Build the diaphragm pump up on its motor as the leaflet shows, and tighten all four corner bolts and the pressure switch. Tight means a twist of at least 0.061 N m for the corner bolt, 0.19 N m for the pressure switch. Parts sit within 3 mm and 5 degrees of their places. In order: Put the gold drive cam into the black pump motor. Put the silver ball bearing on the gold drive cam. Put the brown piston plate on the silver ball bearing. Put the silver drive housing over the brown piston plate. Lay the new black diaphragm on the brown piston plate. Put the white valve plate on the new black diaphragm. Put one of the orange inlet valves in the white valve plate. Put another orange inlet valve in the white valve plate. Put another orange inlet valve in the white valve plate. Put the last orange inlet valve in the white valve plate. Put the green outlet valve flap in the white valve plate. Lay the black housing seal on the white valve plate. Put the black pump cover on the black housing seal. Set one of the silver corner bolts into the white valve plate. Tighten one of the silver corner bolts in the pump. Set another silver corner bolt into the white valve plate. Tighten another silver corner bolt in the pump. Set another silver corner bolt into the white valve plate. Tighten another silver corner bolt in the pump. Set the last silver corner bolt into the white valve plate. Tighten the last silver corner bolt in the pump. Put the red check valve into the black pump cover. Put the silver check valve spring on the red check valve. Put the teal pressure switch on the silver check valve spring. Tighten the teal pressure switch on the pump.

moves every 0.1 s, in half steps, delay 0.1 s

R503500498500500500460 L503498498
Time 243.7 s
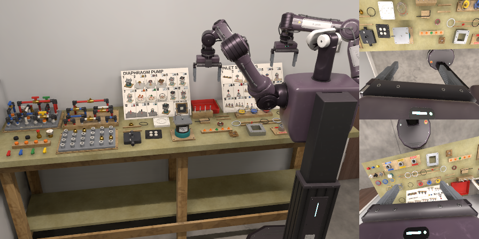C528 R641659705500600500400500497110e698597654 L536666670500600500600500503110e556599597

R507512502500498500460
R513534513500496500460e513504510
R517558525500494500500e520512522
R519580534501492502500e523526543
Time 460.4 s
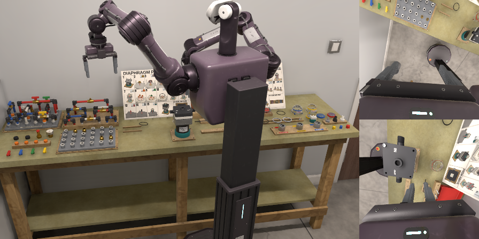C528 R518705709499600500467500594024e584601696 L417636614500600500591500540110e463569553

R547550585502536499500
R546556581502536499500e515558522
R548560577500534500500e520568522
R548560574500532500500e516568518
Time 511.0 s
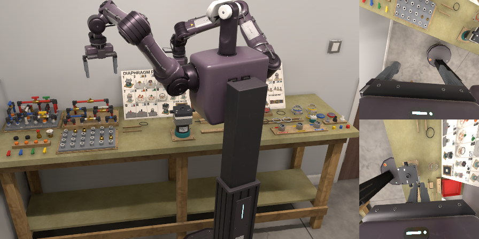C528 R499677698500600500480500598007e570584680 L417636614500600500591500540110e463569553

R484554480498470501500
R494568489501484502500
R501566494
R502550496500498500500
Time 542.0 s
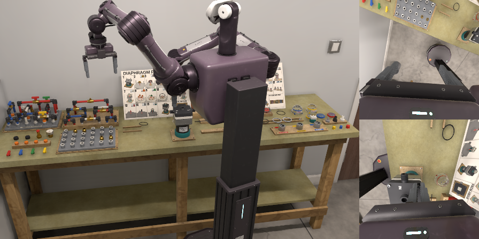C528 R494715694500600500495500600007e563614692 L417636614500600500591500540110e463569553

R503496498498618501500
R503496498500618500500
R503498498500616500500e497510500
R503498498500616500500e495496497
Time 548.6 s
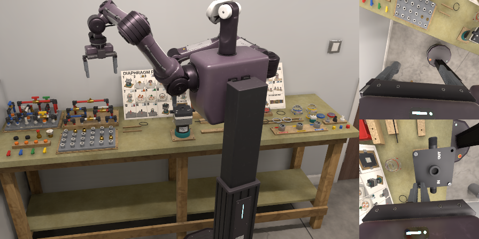C528 R495714694500600500494500400007e565621694 L417636614500600500591500540110e463569553

R503498498500442500500
R503498498500430500500
R503500500500450500500
R504500502500460500500
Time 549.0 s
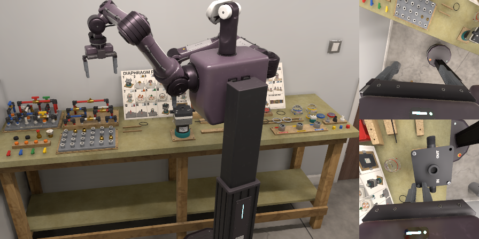C528 R494714693500600500522500402015e564618693 L417636614500600500591500540110e463569553

R503498500501464502500
R503498498501464502500
R504498499500460500500
R504498499500434500500e490480490
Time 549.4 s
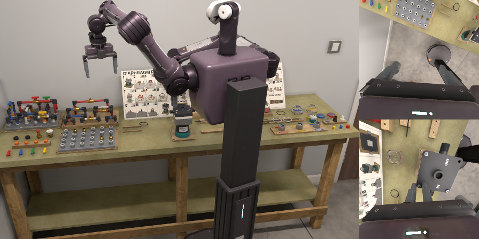C528 R495714693500600500549500413015e564616693 L417636614500600500591500540110e463569553

R504498499500406500500
R503498498500396500500
R502500499500394500500e485470481
R503498500500392500500
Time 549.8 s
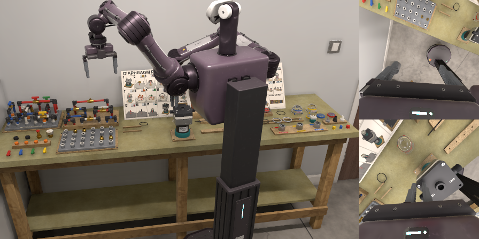C528 R495714693500600500594500465015e562610690 L417636614500600500591500540110e463569553

R503496498500392500500
R504498499500392500500
R504498499500392500500e494490492
R503498500500392503500e500504503
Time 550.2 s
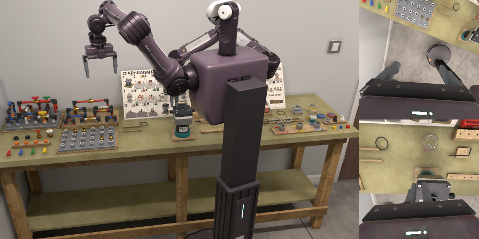C528 R495714694500600500589499546015e560604687 L417636614500600500591500540110e463569553

R504500499498392501500e500506503
R504500499500394500500e496502498
R503498500501392502500e495500497
R502498499501392502500e496502498
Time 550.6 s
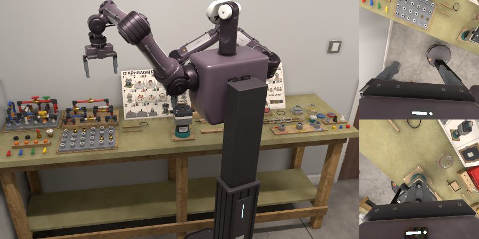C528 R495714694500600500526500596015e560604687 L417636614500600500591500540110e462569553

R503498498500392500500e496504498
R504498499500392500500e497504500
R504498499500392500500e497504500
R504498499500392500500e496502498
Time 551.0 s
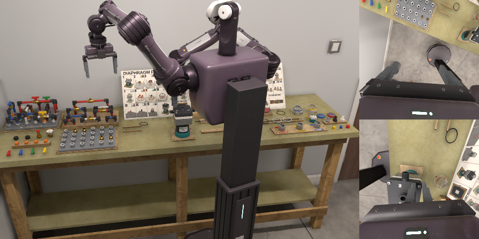C528 R495714694500600500446500584015e560604687 L417636614500600500591500540110e463569553

R503500500500392500485e495502497
R502500499500392500500
R500498497500400500500
R503498498501438502500
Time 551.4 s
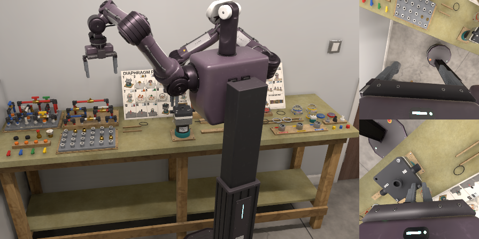C528 R495714694500600500402500518015e558602685 L417636614500600500591500540110e463569553

R504498499
R503498500500496500500
hold
hold
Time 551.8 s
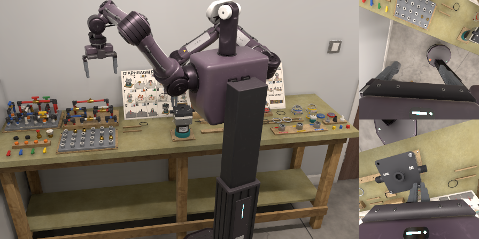C528 R495714694500600500400500499007e558601684 L417636614500600500591500540110e463569553

hold
R503498500500552500500
R502498499500602500500
R503498498500616500500
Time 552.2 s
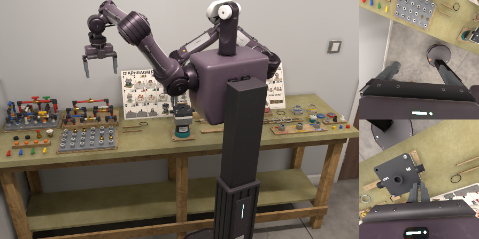C528 R495714694500600500407500537007e559604686 L417636614500600500591500540110e463569553

R503498498501610502500
R503498498501584502500
R503498498500554500500
R503498498500492500500
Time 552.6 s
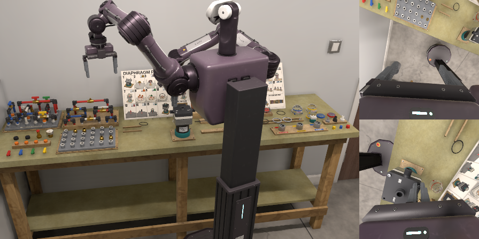C528 R495714694500600500448500585007e562609690 L417636614500600500591500540110e463569553

hold
hold
hold
hold
R503498498500528500500
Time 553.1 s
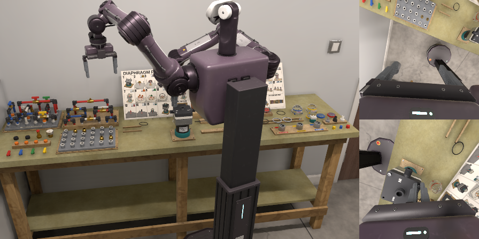C528 R495714694500600500438500579007e561608689 L417636614500600500591500540110e463569553

R503498498500558500500
R503498498498568501500
R503498498498564501500
R504498499500540500500
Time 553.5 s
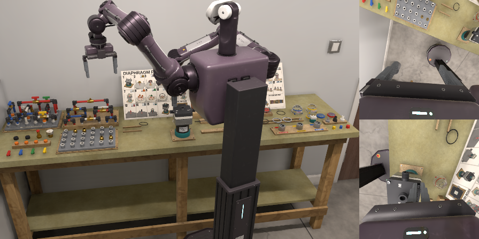C528 R494714694500600500474500597007e563612692 L417636614500600500591500540110e463569553

hold
hold
hold
R503498498500500500514
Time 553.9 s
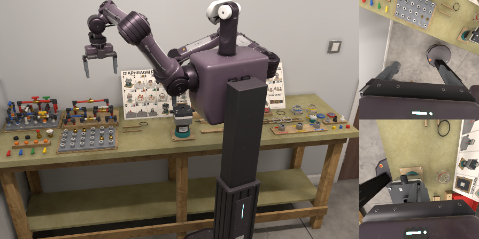C528 R495714694500600500486500599007e563613692 L417636614500600500591500540110e463569553

R503498498500500500509
hold
hold
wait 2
R503494500
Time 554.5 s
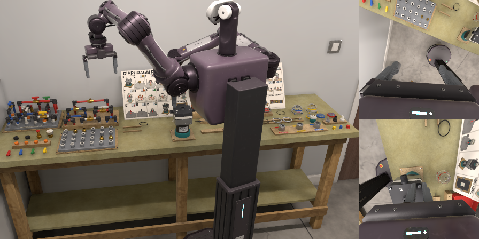C528 R495714693500600500485500599016e563613692 L417636614500600500591500540110e463569553

R504476502
R508456504501500502508
R524444517501502502500
R542444531500506500500
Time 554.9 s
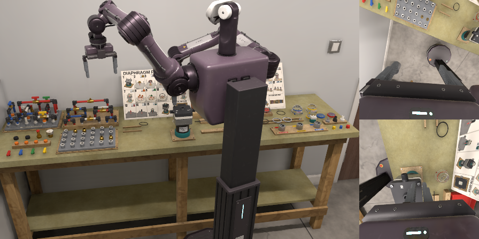C528 R495708694499600501486499599016e567608692 L416636614500600500591500540110e463569553

R562464550500508500500
R576488565500510500500
R584502571499512498500
R583506572499510498500
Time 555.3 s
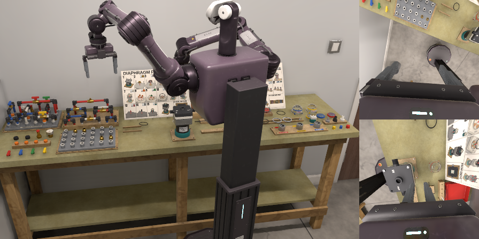C528 R509702706499600501492499600024e581605697 L417636614500600500591500540110e463569553

R580516569500510500500
R580528567500510500500
R578544563500510500500e541516511
R574554561500510500500e533524510
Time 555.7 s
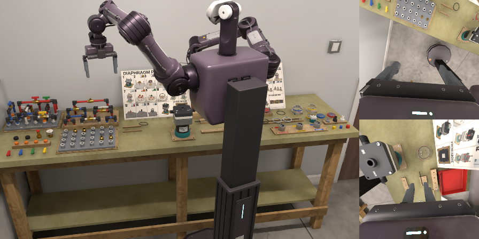C528 R527707722500600500500500600024e593607700 L417636614500600500591500540110e463569553

R570560560500510500500e534544514
R567562556500508500500e534554514
R566556555501508502500e531554511
R561550549503508500500e523550507
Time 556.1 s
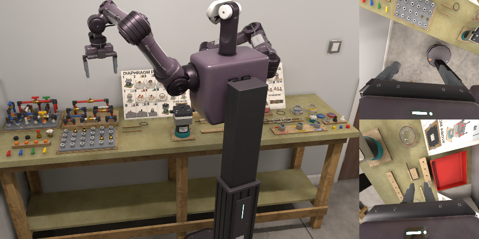C528 R542720735500600499507501600024e601618702 L417636614500600500591500540110e462569553

R543542532502506499500
R522536515
R508518504
R503504500
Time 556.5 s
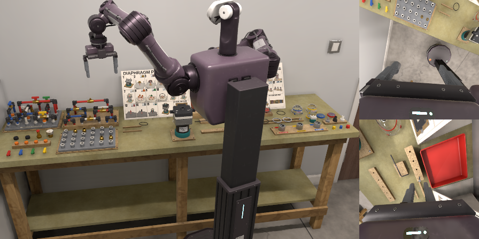C528 R550730742500600500511500599024e603623703 L417636614500600500591500540110e463569553

hold
hold
hold
hold
R500498497
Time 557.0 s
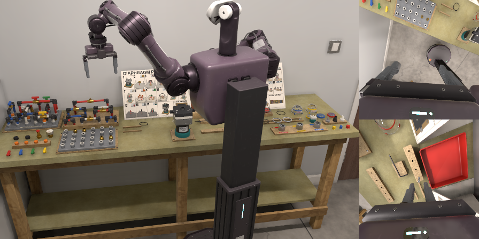C528 R550730742500600500511500599024e603623703 L417636614500600500591500540110e463569553

hold
hold
hold
R505514496
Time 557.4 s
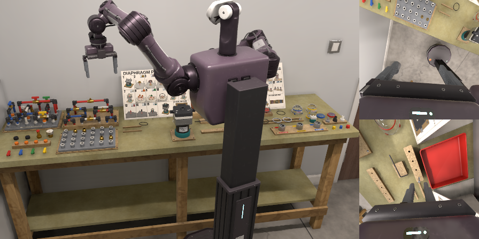C528 R550730742500600500511500599024e603623703 L417636614500600500591500540110e463569553

R505528496
R503534498
R502530499
R503524498
